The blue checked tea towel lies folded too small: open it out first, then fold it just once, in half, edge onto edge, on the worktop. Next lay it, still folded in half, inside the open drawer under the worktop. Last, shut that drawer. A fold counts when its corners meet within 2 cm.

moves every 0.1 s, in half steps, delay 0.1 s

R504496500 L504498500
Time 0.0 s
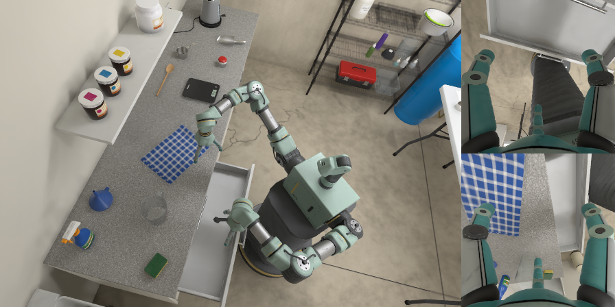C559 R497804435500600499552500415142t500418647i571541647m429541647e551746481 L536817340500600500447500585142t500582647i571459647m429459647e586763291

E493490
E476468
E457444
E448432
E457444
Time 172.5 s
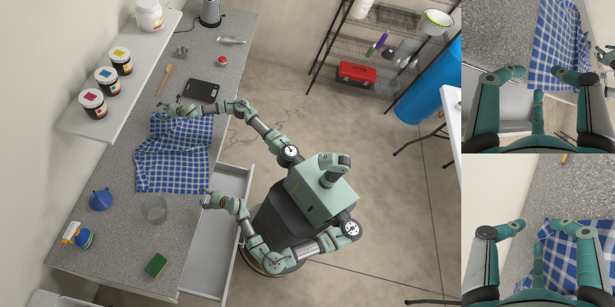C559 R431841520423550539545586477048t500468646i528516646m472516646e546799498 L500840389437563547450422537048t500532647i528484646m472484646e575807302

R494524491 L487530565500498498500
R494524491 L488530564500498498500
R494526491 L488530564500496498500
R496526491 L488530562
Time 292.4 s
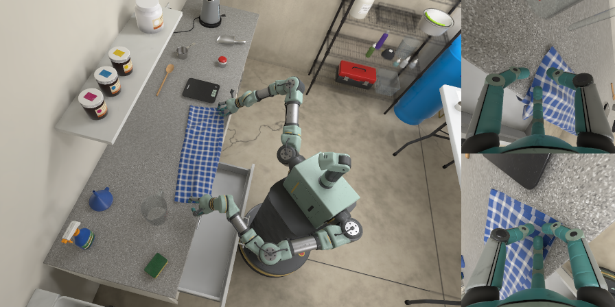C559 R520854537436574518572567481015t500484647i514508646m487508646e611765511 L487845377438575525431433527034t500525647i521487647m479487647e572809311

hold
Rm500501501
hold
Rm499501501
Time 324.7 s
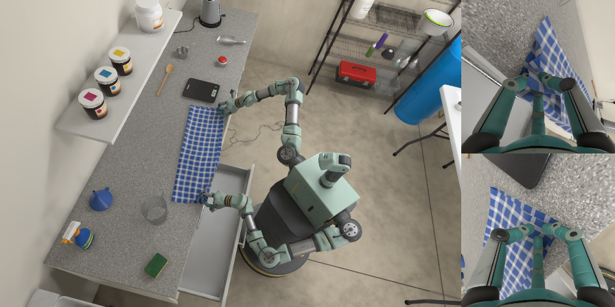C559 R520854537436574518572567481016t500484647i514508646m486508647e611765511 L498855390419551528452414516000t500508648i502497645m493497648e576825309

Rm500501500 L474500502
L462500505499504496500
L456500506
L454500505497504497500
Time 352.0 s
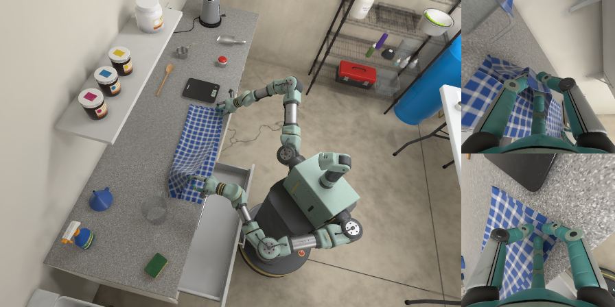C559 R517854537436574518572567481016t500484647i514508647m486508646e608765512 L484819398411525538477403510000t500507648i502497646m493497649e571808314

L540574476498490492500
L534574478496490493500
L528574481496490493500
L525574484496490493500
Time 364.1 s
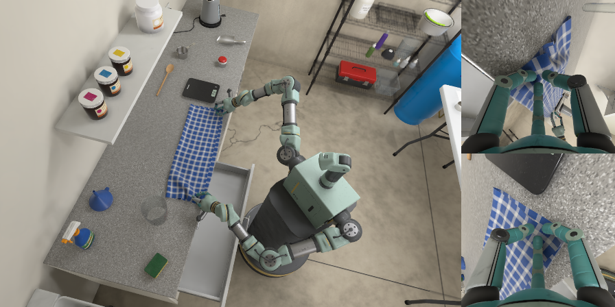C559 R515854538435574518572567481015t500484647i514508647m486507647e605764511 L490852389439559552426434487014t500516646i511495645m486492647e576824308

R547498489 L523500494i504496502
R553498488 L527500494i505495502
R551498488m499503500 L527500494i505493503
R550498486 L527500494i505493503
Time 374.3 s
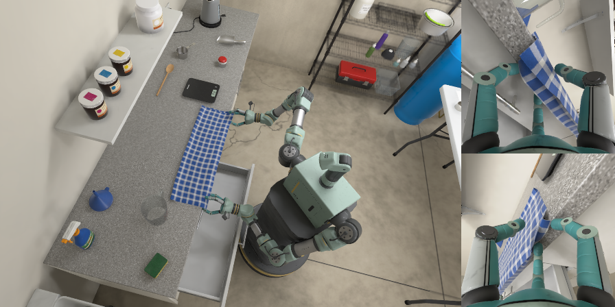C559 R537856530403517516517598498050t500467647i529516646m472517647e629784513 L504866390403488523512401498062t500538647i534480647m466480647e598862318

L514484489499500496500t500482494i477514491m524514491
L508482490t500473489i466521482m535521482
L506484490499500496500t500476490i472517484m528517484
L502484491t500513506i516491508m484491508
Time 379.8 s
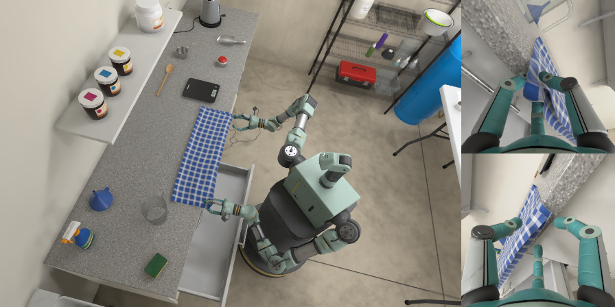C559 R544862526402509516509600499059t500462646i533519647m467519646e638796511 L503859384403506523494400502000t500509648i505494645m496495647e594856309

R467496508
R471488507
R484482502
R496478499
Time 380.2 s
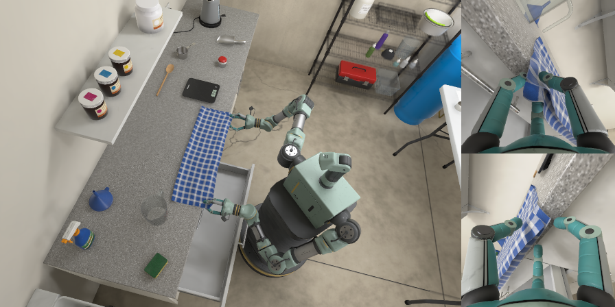C559 R538863527402509516509600499059t500462646i533519647m467519646e634798512 L503859384403506523494400502000t500509648i505494645m496495647e594856309

R505474497e494478501
R510474498e492474502
R512472497e486466503
R510472498e488466503
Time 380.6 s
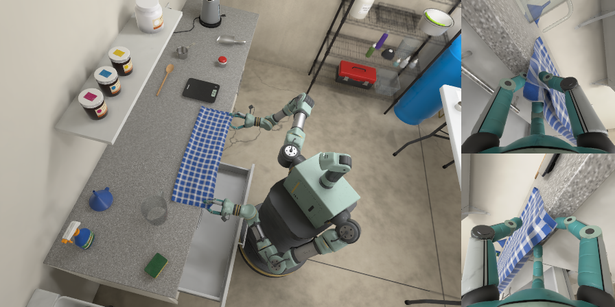C559 R538859527402509516509600499059t500462646i533519647m467519646e634794512 L503859384403506523494400502000t500509648i505494645m496495647e594856309

R508470498e486464501
R506472499500500502500e486470501 Le496496501
R503480497
hold
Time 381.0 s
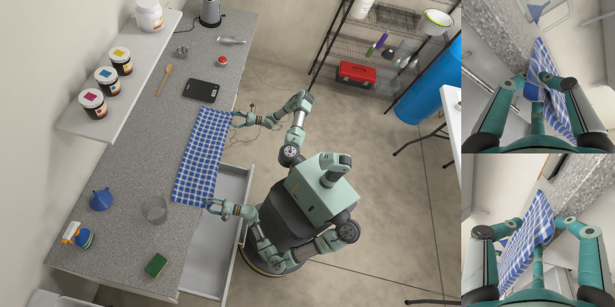C559 R539855527402509516510600499059t500462646i533519647m467519646e632789512 L503859384403506523494400502000t500510648i505494645m496495647e594856308

hold
hold
hold
hold
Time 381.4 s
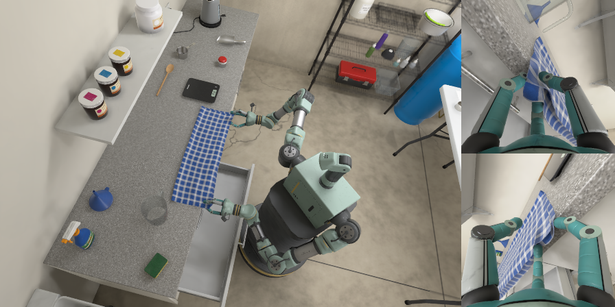C559 R539854527402509516509600499059t500462646i533519647m467519646e631787513 L503859384403506523494400502000t500509648i505494645m496495647e594855308

hold
R507500503510490500500t500508500i493496500m507496500
R510504506522480497500t500512500i490494500m510494500
R512508507534474496500t500505500i496498500m504498500
R510510506540474497500t500507498i489494497m510494497
R507510504545482498500t500502500i497498500m502499500
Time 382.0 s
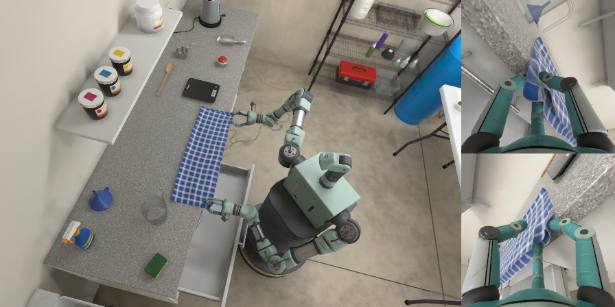C559 R540855527401509509510599510043t500472647i526515647m474515646e629787513 L503859384403506523494400502000t500509648i505494645m496495647e594855308

R505510505547488499500t500506498i492495497m507496498
R503510503548494501500t500515494i483490491m517490492
R503510505548498501500t500501500i498499500m502499500e502524501
R501510504546502502500t500494503i507504504m494503504e512526499
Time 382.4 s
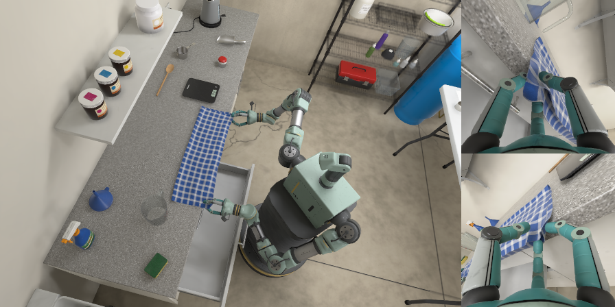C559 R540857528400509502509593536023t500480644i516509643m483510643e627788514 L503859384403506523494400502000t500509648i505494645m496495647e594855308

R499506502543508500500t500491504m490506505
R493504497533518499500
R489502496520526499500
R487498497506532501500
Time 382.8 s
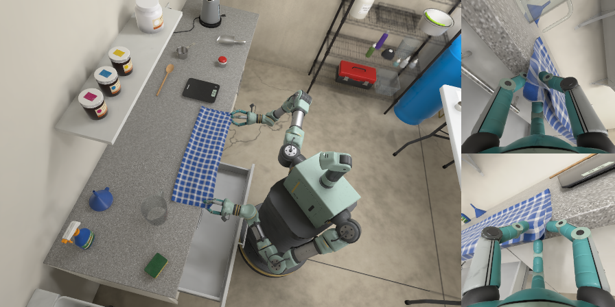C559 R540859529401507508510581558035t500474646i522512647m478513646e630792513 L503859384403506523494400502000t500509648i505494645m496495647e594855308

R489494496492530502500e508514498 Le499502502
R493492497476522504500e494500501
R500490498463512507500e492490502
R502488500457504508500
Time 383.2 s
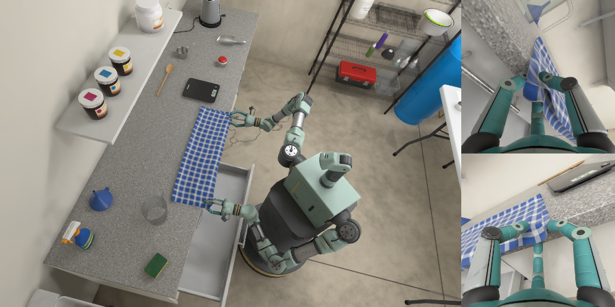C559 R538859529403507524519582554036t500474647i522513647m477513647e632794513 L503859384403506523494400502000t500509648i505494645m496495647e594855308

R504484501453500509500e496486499
R504484501453500509500e490480502
R504486501455500511500e490480502
R502488500469500507500e494490501
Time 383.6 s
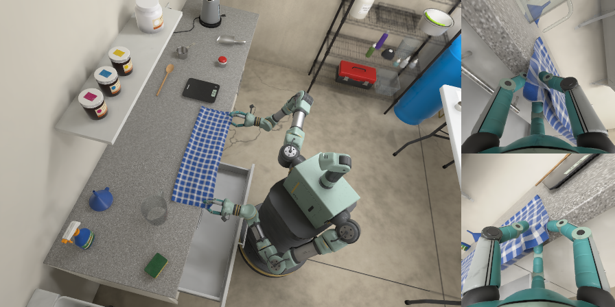C559 R538857529403509524516594531036t500474647i522513647m477513647e631791513 L503859384403506523494400502000t500510648i505494645m496495647e594856308

hold
hold
hold
hold
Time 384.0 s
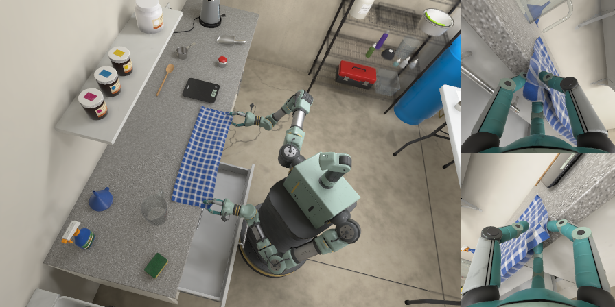C559 R538856529403509523513598517036t500474647i522513647m477513647e631790513 L503859384403506523494400502000t500509648i505494645m496495647e594855308

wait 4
R502500501486500503500
R503502503473500506500
R503504505461500509500
R503504505459500510500
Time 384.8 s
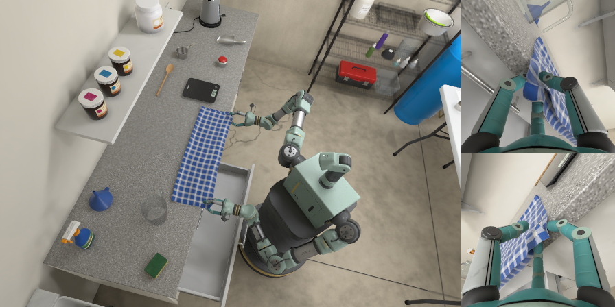C559 R538857530403509522511599509036t500474647i522513647m477513647e631790513 L503859384403506523494400502000t500509648i505494645m496495647e594855308

R503504505459500510500
R503504505461500507500
R505502505472500504500
hold
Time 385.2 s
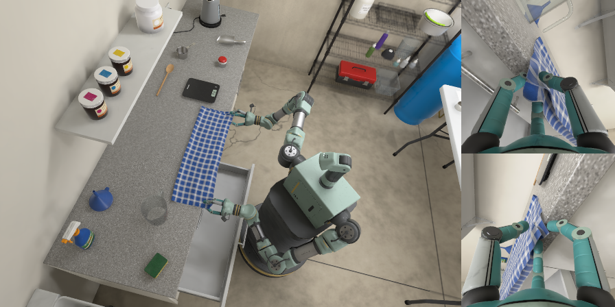C559 R538858531402509520506599486036t500474647i522513647m477513647e632792513 L503859384403506523494400502000t500509648i505494645m496495647e594855308

hold
hold
hold
R504496501500488502500
R507498503498474500500
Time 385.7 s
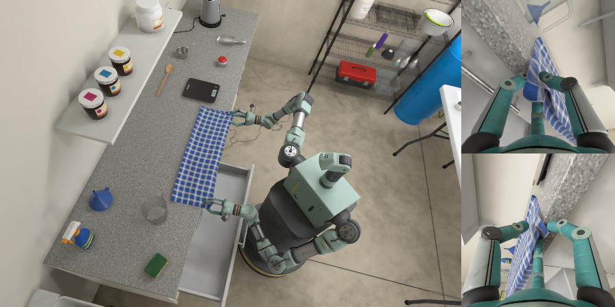C559 R538858531402509519505598482036t500474647i522513647m477513647e633793512 L503859384403506523494400502000t500509648i505494645m496495647e594855308

R509498504498464500500
R509500504498460499500
R508500498504462499500
R505502495513464501500
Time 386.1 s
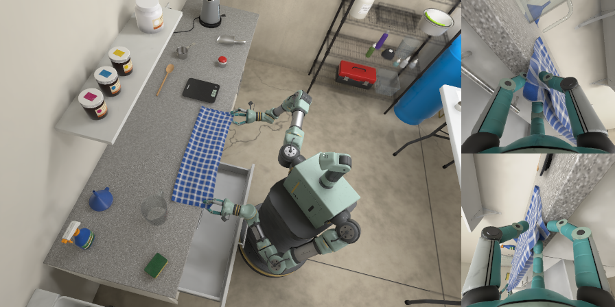C559 R539858531400509500509598482036t500474647i522513647m477513647e629791514 L503859384403506523494400502000t500509648i505494645m496495647e594855308

R504502489521468503500
R502502489526472504500
R502500489530480505500e490510502
R502496491534488506500e498506500
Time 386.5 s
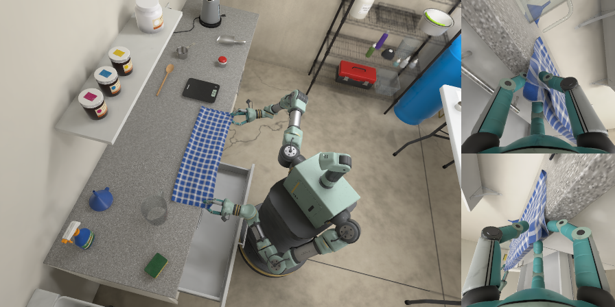C559 R540859529402509483510599495036t500474647i522513647m477513647e625793515 L503859384403506523494400502000t500509648i505494645m496495647e594855308

R503494493539494507500e506502499
R503492493539498507500
R501494496539500507500
R501494496539500509500
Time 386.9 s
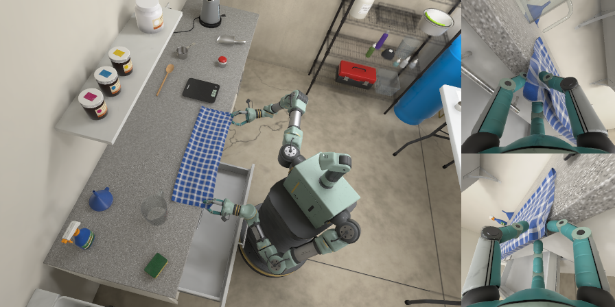C559 R540858528402509481506598517036t500474647i522513647m477513647e625793515 L503859384403506523494400502000t500509648i505494645m496495647e594855308

R501494496539500509500
R501494496537500508500
R501494496526500506500
hold
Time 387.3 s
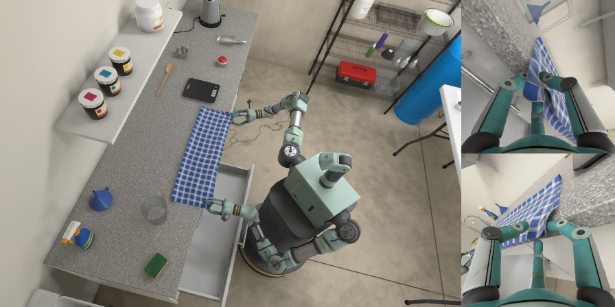C559 R539858527402509483501592540036t500474647i522513647m477513647e627793514 L503859384403506523494400502000t500509648i505494645m496495647e594855308

hold
hold
hold
R504500499513506501500
R504504501526512504500
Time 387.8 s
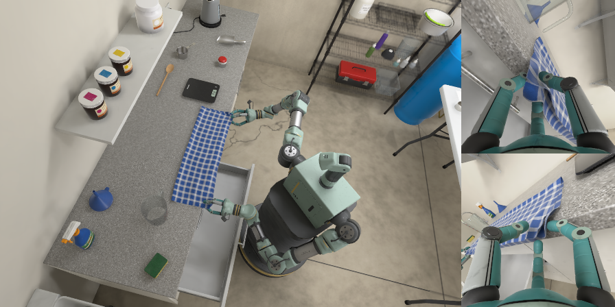C559 R539858527402508483500591542036t500474647i522513647m477513647e627793514 L503859384403506523494400502000t500509648i505494645m496495647e594855308

R504506501532520505500
R500506502528526506500
R496502501517534502500
R492498502506540501500e531516491
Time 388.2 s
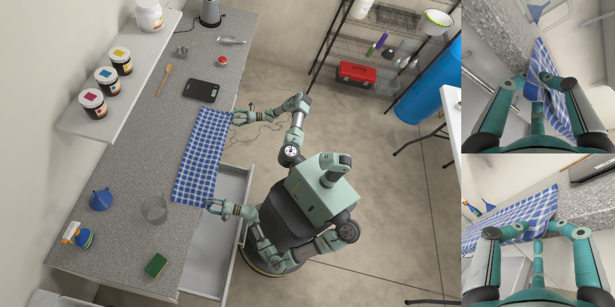C559 R540859528400507496504583556036t500474647i522513647m477513647e631794513 L503859384403506523494400502000t500509648i505494645m496495647e594855308

R490496502498542500500e519512495
R488496503492540500500e504508499
R493498506482530502500e489498505 Le499502502
R497494507470518503500e477484507
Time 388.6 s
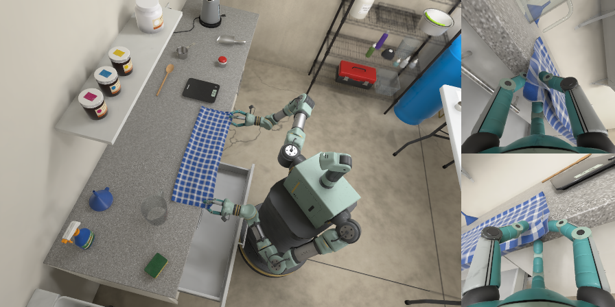C559 R538859529402507519516584552035t500474647i522512646m477513647e635796512 L503859384403506523494400502000t500509648i505494645m496495647e594855308

R500494508461506507500e475482508
R502492508457502508500i501502500e481480507
R502492508457500508500e494492501 Le499500502
R502490508457500508500i502503501e500492500
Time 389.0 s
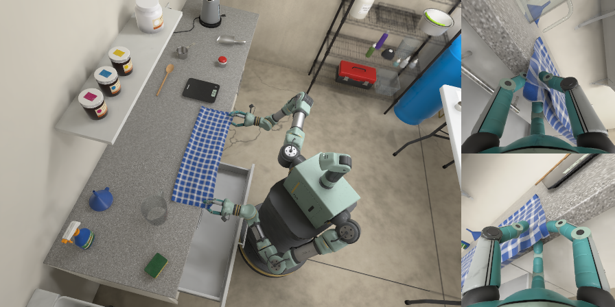C559 R538858531403508523516593532035t500474647i521512646m477513647e632794513 L503859384403506523494400502000t500509648i505494645m496495647e594855308

R501494506457500508500i503502501
R502492508457500510500
R502492508457500510500
R502494508459500510500i504502502
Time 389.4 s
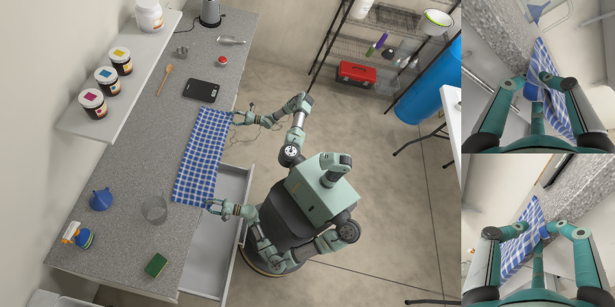C559 R538858532403509521511599508035t500474647i521512646m477513647e633793513 L503859384403506523494400502000t500509648i505494645m496495647e594855308

R501494506470500505500
Ri505503502
hold
hold
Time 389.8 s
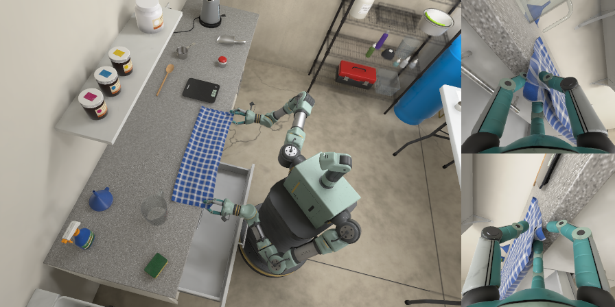C559 R538857533402509519508599492035t500474647i521513646m477513647e633793512 L503859384403506523494400502000t500509648i505494645m496495647e594855308

Ri505502502
hold
R506498499
R516500498502498501500i505502502e498496500
R526502498504498501500e498494500
R534504498506500501500i500499500e496492501
R533506502508500498500i497498499e500496500
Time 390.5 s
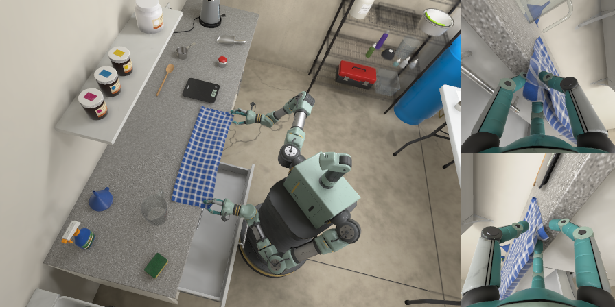C559 R540857533402509519508599493039t500474647i526515648m477513647e633792512 L503859384403506523494400502000t500509648i505494645m496495647e594855308

R531512509508500498500e506506499
R523516517508500498500e510518498
R516520525506500499500e510532498
R504516526e506530499
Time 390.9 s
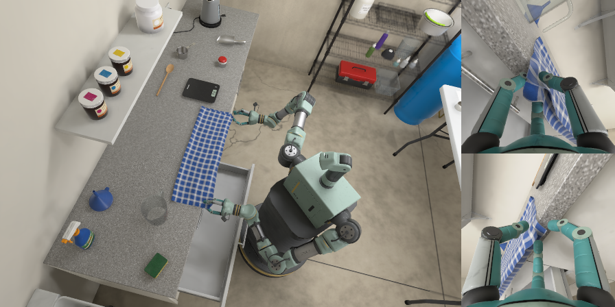C559 R545859534402509519509600497037t500474647i524513647m477513647e634792512 L503859384403506523494400502000t500509648i505494645m496495647e594855308

R493512524502500500500e495526503
R487506515
R490500509
hold
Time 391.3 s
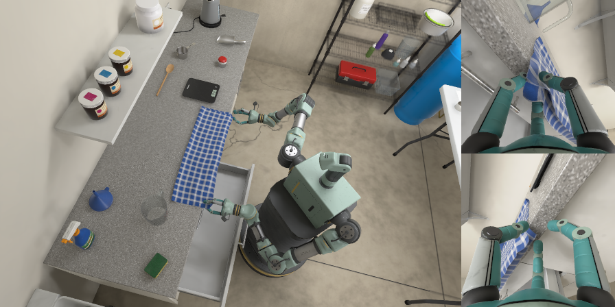C559 R544862538402509519509600499036t500474647i523513647m477513647e635796512 L503859384403506523494400502000t500509648i505494645m496495647e594855308

hold
hold
R499496496496486501500
R495496495492472502500e481504508
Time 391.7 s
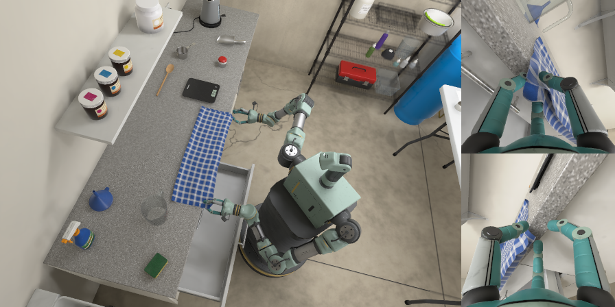C559 R544862539402509519509600499036t500474647i523513647m477513647e634796512 L503859384403506523494400502000t500509648i505494645m496495647e594855308

R492496494488460501500e472508511
R492498494487458499500e473516508 Le498502500
R493496487487458499500e469520509
R492496483487462499500e469522509
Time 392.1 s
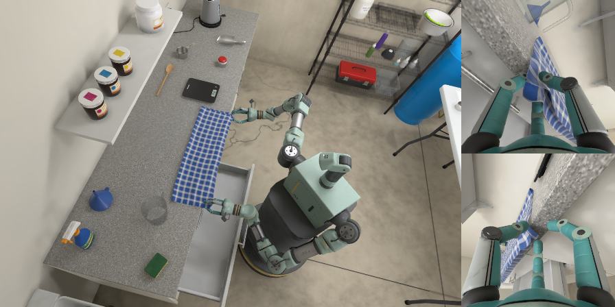C559 R542862537400509498509599494036t500474647i523513647m477513647e630797513 L503859384403506523494400502000t500509648i505494645m496495647e594855308

R493498477487470499500e477514506
R493498471489480498500
R495498470494488499500
R495494468
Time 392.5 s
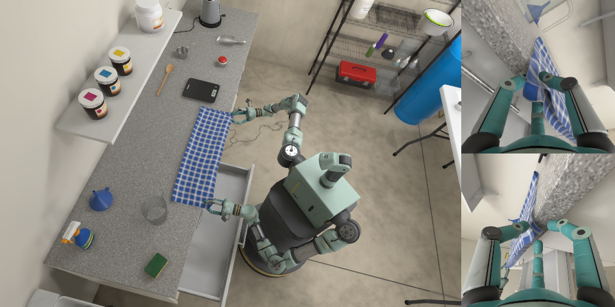C559 R541862533402509481512599489036t500474647i523513647m477513647e627799514 L503859384403506523494400502000t500509648i505494645m496495647e594855308

R496494472505496503500
R498492474513498503500
R502488481526500506500
R503486485537500508500
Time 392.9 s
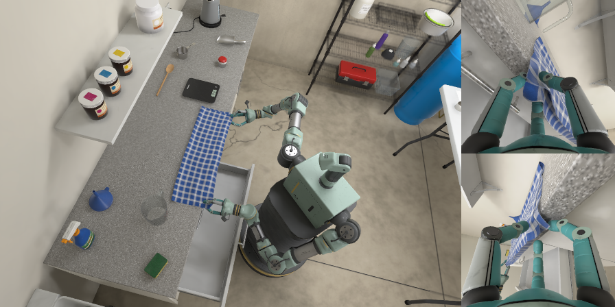C559 R540862528403509478511599493036t500474647i523513647m477513647e627798514 L503859384403506523494400502000t500509648i505494645m496495647e594855308

R504484491541500509500
R504484493543500508500
R503486493544500510500
R501488496545500510500
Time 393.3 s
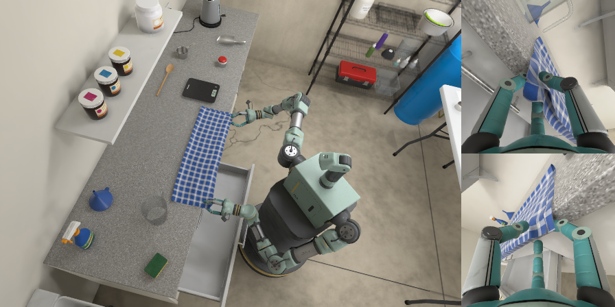C559 R540860527402509481506599516036t500474647i523513647m477513647e629796514 L503859384403506523494400502000t500509648i505494645m496495647e594855308

R499490496545500510500
R499492496545500510500
R501492496544500510500
R501492496541500509500
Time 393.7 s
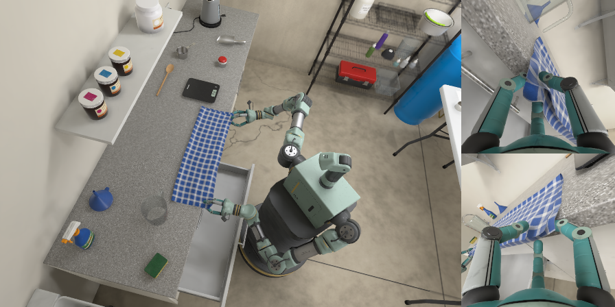C559 R540858526402508483501591541036t500474647i523513647m477513647e631796513 L503859384403506523494400502000t500509648i505494645m496495647e594855308

R501494498530500505500
hold
R502496500
hold
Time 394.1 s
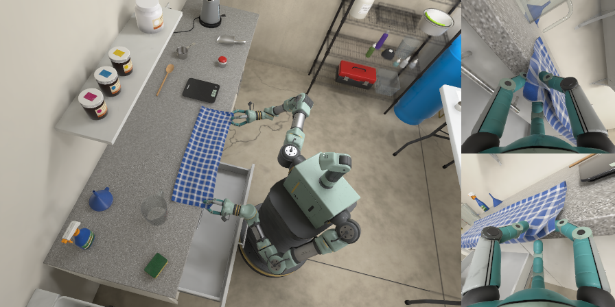C559 R539858526402508484498583555036t500474647i523513647m477513647e633796512 L503859384403506523494400502000t500509648i505494645m496495647e594855308

hold
R502498500513502503500
R500500500526504506500
R500502498539506509500
R500504498541510509500
